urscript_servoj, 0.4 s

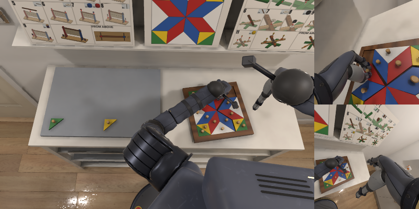R joints 116 6 -84 104 -99 98 -83, 433 86 465, 0 0 -100, 100 0 0, 96, tips 15 -12 123, 21 106 124, 4 106 125, -13 107 122, -28 104 102. L joints 18 17 -18 88 13 -63 14, 587 210 37, 0 0 -100, -100 7 0, 6, tips 15 -34 125, 24 -54 126, 7 -56 126, -10 -41 63, -22 -39 57. Torso joints 834. Base. Camera -24 141 1057, 33 25 -91, 65 -76 3
servoj([2.0248, 0.0962, -1.4605, 1.8138, -1.7353, 1.7043, -1.4456]) # right
rq_move(0) # right
set_thumb([0.015, -0.012, 0.123]) # right
set_index([0.021, 0.106, 0.124]) # right
set_middle([0.004, 0.106, 0.125]) # right
set_ring([-0.013, 0.107, 0.122]) # right
set_little([-0.028, 0.104, 0.102]) # right
servoj([0.3144, 0.2983, -0.3205, 1.5280, 0.2265, -1.1072, 0.2507]) # left
rq_move(239) # left
set_thumb([0.015, -0.034, 0.125]) # left
set_index([0.024, -0.054, 0.126]) # left
set_middle([0.007, -0.056, 0.126]) # left
set_ring([-0.010, -0.041, 0.063]) # left
set_little([-0.022, -0.039, 0.057]) # left
set_torso([0.834])
set_base([0.000, 0.000, 0.0000])

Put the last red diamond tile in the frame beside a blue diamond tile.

rq_move(205) # left
set_thumb([0.015, -0.027, 0.125]) # left
set_index([0.024, -0.063, 0.126]) # left
set_middle([0.007, -0.064, 0.126]) # left
set_little([-0.021, -0.039, 0.057]) # left
set_base([0.000, 0.000, 0.0001])
